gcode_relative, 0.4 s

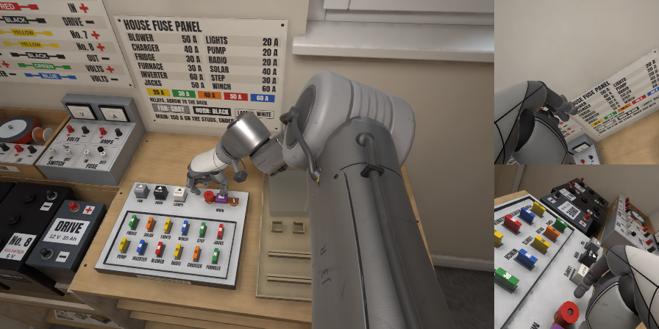R 705 -55 72, -2 -1 -100, 10 100 -1, 32, tips 13 16 134, 16 81 135, 7 47 80, -11 44 72. L 688 70 619, 0 0 -100, -100 0 0, 104, tips 9 10 133, 25 -112 135, 7 -113 135, -11 -113 131. Base. Camera 257 -187 711, 65 4 -76, 2 -100 -3

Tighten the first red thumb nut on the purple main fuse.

T1 G91 G1 X0.0 Y0.0 Z0.0 A0.0 B0.0 C0.0 S25.9
T1 M100 (thumb) 0.9 4.7 0.0
T1 M100 (index) 0.1 -4.5 0.0
